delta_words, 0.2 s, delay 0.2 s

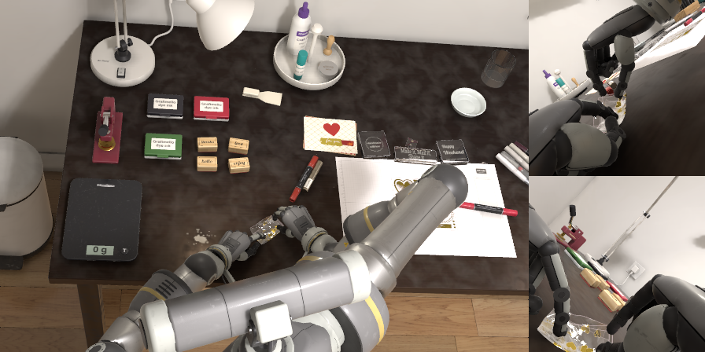R 227 1568 942, -33 82 47, -48 -57 66, 5, tips 13 25 105, 14 49 105, 5 37 63, -8 34 55, -18 33 50. L 162 1614 877, 35 91 24, -46 39 -80, 0, tips 27 -65 80, 24 -92 102, 5 -33 54, -8 -32 50, -18 -32 46. Camera 2360, 10 82 56, 99 -12 0

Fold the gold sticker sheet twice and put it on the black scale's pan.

R right 4 down 12 away 2 close 5t500505499i500500501m500500500r500500499l500500500 L left 1 down 3 near 1 tipaway 0t500500500i499506502m499500500r500500500l500501501
